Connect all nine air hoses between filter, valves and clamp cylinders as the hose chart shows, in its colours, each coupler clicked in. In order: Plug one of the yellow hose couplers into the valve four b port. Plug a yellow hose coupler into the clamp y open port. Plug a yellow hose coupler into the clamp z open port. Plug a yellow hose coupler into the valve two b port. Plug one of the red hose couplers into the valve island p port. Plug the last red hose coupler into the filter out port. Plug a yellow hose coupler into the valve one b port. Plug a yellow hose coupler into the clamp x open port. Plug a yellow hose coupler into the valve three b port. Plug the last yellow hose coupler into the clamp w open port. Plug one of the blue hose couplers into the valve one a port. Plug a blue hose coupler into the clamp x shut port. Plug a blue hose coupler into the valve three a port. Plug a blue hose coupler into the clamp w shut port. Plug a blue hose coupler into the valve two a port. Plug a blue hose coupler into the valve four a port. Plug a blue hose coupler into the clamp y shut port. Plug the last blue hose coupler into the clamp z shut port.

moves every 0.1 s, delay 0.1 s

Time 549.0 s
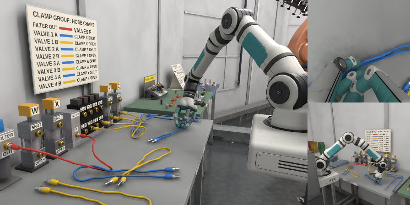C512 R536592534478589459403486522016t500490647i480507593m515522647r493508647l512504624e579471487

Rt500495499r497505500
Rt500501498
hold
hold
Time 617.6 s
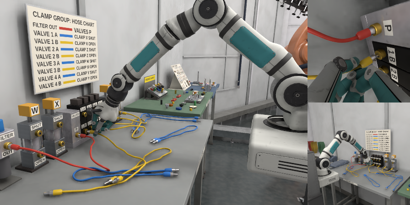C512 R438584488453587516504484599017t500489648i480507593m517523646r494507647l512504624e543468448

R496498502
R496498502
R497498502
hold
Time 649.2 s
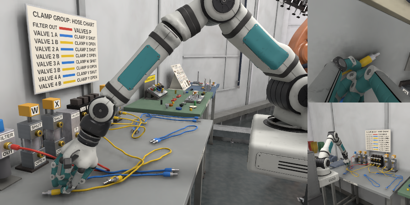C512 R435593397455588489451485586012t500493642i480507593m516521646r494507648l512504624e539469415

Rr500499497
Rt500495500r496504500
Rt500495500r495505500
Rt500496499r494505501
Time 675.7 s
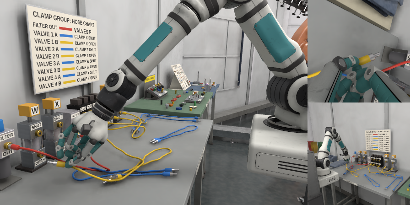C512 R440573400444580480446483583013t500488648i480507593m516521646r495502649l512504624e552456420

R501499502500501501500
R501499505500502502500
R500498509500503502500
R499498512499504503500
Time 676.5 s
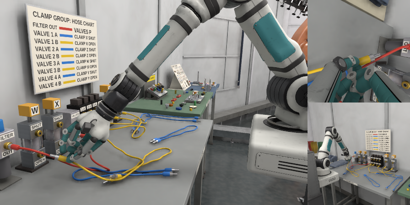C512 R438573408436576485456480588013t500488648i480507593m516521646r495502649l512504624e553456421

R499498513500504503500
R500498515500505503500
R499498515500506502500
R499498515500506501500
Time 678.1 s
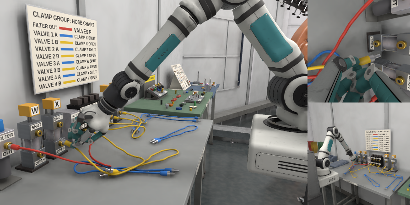C512 R435571429433574502481480596013t500488648i480507593m516521646r495502649l512504624e552456426

R501498501
hold
hold
hold
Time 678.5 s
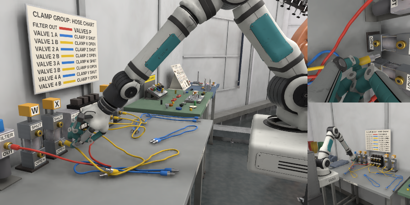C512 R435571429433574502481480596013t500488648i480507593m516521646r495502649l512504624e552456426

hold
hold
hold
hold
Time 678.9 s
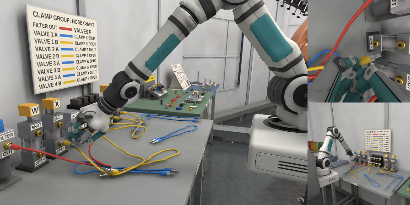C512 R435571429433574502481480596013t500488648i480507593m516521646r495502649l512504624e552456426

hold
hold
hold
hold
hold
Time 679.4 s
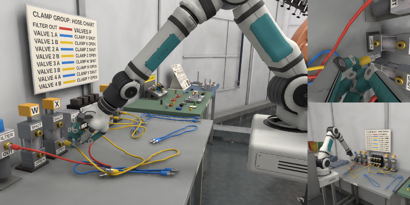C512 R435571429433574502481480596013t500488648i480507593m516521646r495502649l512504624e552456426

hold
hold
hold
hold
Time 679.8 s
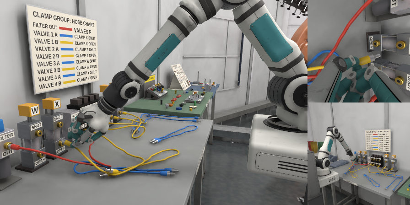C512 R435571429433574502481480596013t500488648i480507593m516521646r495502649l512504624e552456426

hold
hold
hold
hold
R501499502499500501500
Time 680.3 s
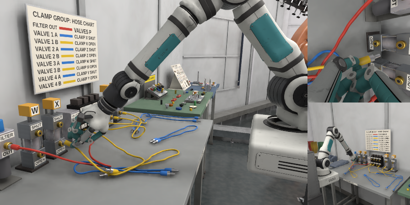C512 R435571429433574502481480596013t500488648i480507593m516521646r495502649l512504624e552456426

R501500503
R501500504498500501500
R500499504
R501499505498500500500
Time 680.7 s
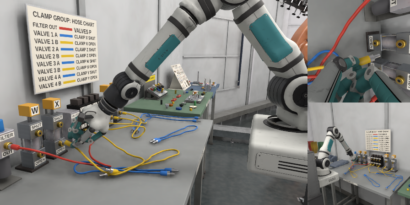C512 R434572430432573500481482596013t500488648i480507593m516521646r495502649l512504624e552456427

R501499506
R500499506
R500499505499501499500
R500499505
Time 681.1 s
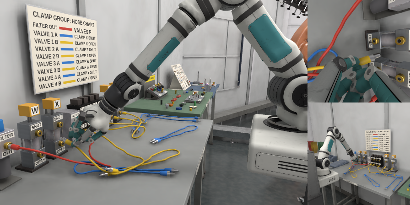C512 R434572432432573500481483597013t500488648i480507593m516521646r495502649l512504624e552456428

R500499506499501500500
R500499506498501499500
R500499506498501499500
R500499506498501498500
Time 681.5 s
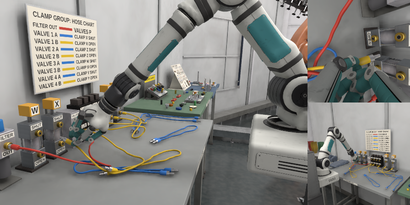C512 R434572434432573500483485597013t500488648i480507593m516521646r495502649l512504624e551457429

R500500507498501497500
R499500506499501496500
R499501506500501496500
R500501506500502496500
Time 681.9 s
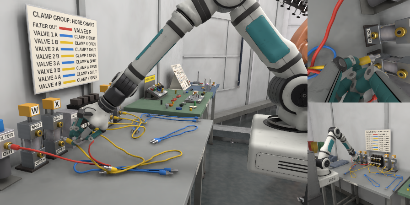C512 R433573437434575499484488598013t500488648i480507593m516521646r495502649l512504624e550458430

R500502507500503496500
R500502507501504497500
R500501507502504497500
R500501506502504498500
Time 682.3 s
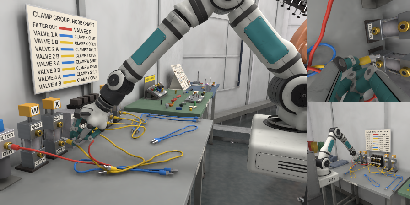C512 R432574439438579502487488598013t500488648i480507593m516521646r495502649l512504624e549459430

R500502506502504498500
R500502505503504498500
R500501505503505499500
R501501505502504500500
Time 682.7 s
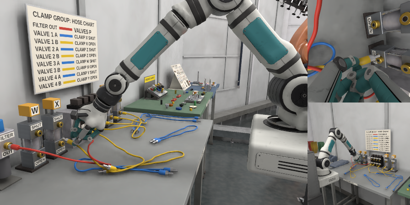C512 R432575442442581509493484598013t500488648i480507593m516521646r495502649l512504624e547460429

R500501505501503499500
R500501505500502498500
R500501504500502498500
R500500504
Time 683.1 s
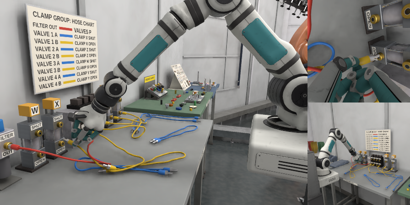C512 R431576444444582512497483599013t500488648i480507593m516521646r495502649l512504624e546461429

R500500503500501498500
hold
hold
hold
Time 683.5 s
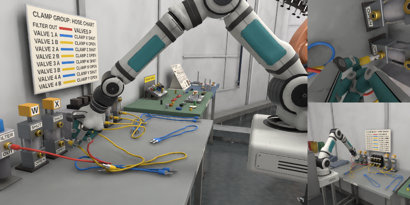C512 R431577445446583513498483599013t500488648i480507593m516521646r495502649l512504624e545462429

hold
hold
R501500503
R501501505500500498500
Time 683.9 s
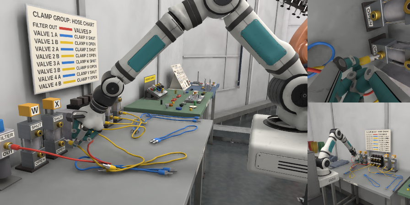C512 R431577445446583513498483599013t500488648i480507593m516521646r495502649l512504624e545462430

R500502507499499497500
R500503507498499497500
R500503508499499497500
R500503508499499496500
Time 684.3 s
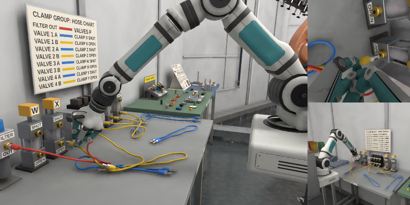C512 R431579447449585511497485599013t500488648i480507593m516521646r495502649l512504624e543464431

R501503508499499496500
R500503508498499497500
R500503508498499497500
R500502507499499497500
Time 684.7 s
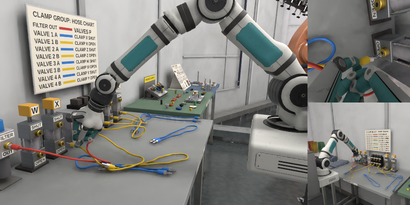C512 R430581451454588509494487599013t500488648i480507593m516521646r495502649l512504624e541466434

R500501505
R498500504500500499500
hold
hold
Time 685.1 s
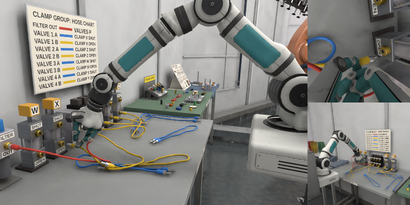C512 R430582453457590508493488599013t500488648i480507593m516521646r495502649l512504624e540467434

hold
hold
hold
hold
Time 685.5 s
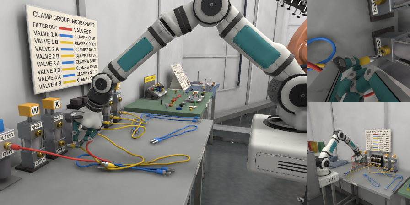C512 R430582453457590508493488599013t500488648i480507593m516521646r495502649l512504624e540467434

R500498501499498500500
R498498500499495500500
R497498501500493500500
R497498501500493501500
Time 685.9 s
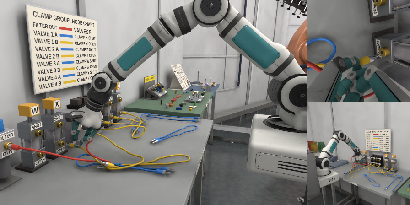C512 R429582452456590506490489599013t500488648i480507593m516521646r495502649l512504624e540468435

R498497501500496501500
R498497501500498500500
hold
hold
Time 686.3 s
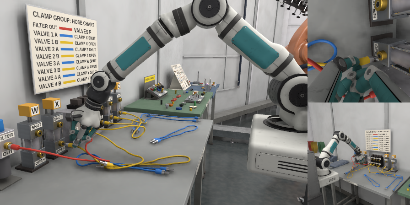C512 R427581453456590503483488598013t500488648i480507593m516521646r495502649l512504624e539469436

hold
hold
hold
hold
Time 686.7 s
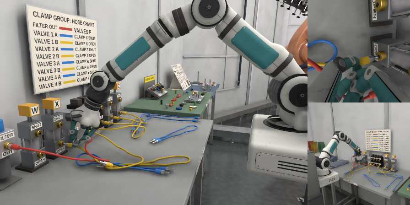C512 R427581453456590503483488598013t500488648i480507593m516521646r495502649l512504624e539469436

hold
hold
hold
hold
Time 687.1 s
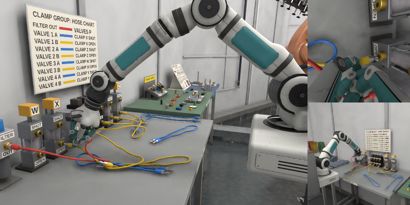C512 R427581453456590503483488598013t500488648i480507593m516521646r495502649l512504624e539469436

hold
hold
hold
hold
R501499501
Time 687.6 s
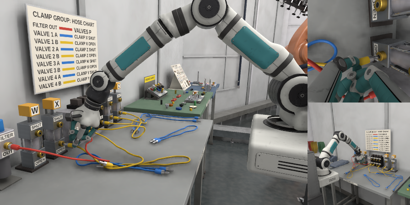C512 R427581453456590503483488598013t500488648i480507593m516521646r495502649l512504624e539469436

R500499501
R499499502
R499498502
R499498501
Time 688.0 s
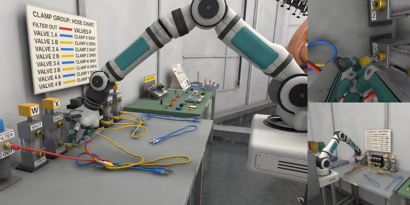C512 R426581453456590503483488598013t500488648i480507593m516521646r495502649l512504624e539469436

R499499501
R499499501
R499499501
Rr504493497
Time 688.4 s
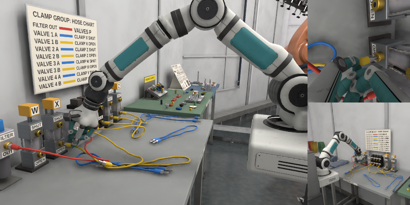C512 R425581453456590503483488598013t500489648i480507593m516521646r495501649l512504624e538470436

R500498501
hold
hold
hold
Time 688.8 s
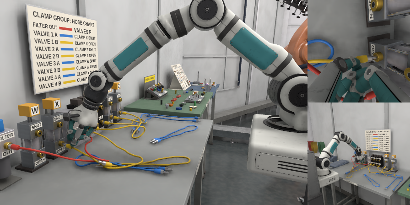C512 R425581453456590503483488598011t500491647i480507593m516521646r495501649l513503624e538470436

hold
hold
Rt500492500r498508503
hold
Rt500495499r497508502
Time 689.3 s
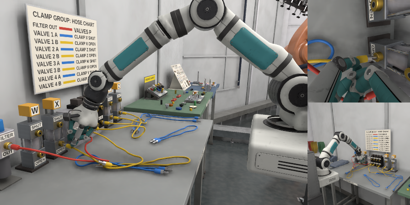C512 R425581453456590503483488598014t500487647i480507593m516521646r495504650l513503624e538470436

Rt500502497r496507502
Rr496507502
Rr495507501
Rt500500501r495507501
